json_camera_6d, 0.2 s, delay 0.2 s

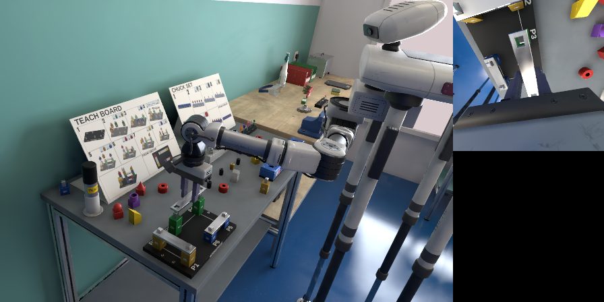R -113 136 959, -12 88 46, -86 -33 39, 27. Base. Camera 1579, 12 -88 -47
{"arm": {"position": [-0.113, 0.136, 0.959], "rotation": [-0.494, 0.351, -0.795, -0.860, -0.329, 0.389], "gripper": 0.027}, "base": [0.000, 0.000, 0.000]}

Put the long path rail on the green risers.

{"arm": {"position": [-0.115, 0.143, 0.964], "rotation": [-0.494, 0.351, -0.795, -0.860, -0.329, 0.389], "gripper": 0.000}, "base": [0.000, 0.000, 0.000]}
